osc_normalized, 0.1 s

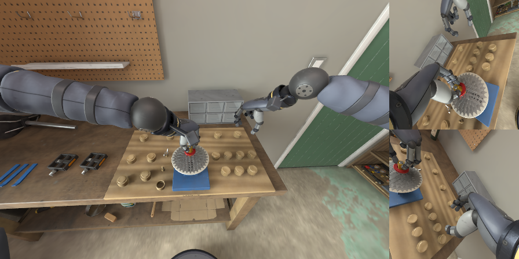R 522 -179 226, 0 0 -100, 76 65 0, 47, tips 15 15 124, 24 78 125, 7 78 125, -10 41 66, -21 39 59. L 442 29 196, 4 -2 -100, -82 58 -4, 11, tips 15 -32 124, 24 -57 125, 6 -57 125, -9 -41 60, -21 -41 54. Base. Camera 134 3 544, 75 3 -66, 3 -100 0

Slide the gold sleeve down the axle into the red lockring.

[0.000, 0.000, 0.000, 0.000, 0.000, 0.000, 0.02, 0.000, 0.000, 0.000, 0.000, 0.000, 0.000, 0.000, 0.000, 0.000, 0.000, 0.000, 0.000, 0.000, 0.000, 0.000, 0.000, 0.000, -0.016, 0.000, 0.000, 0.000, 1.00, 0.006, 0.001, 0.001, 0.000, 0.000, 0.000, 0.000, 0.000, 0.000, 0.000, 0.000, 0.000, 0.000, 0.000, 0.000, 0.000, 0.000, 0.000]
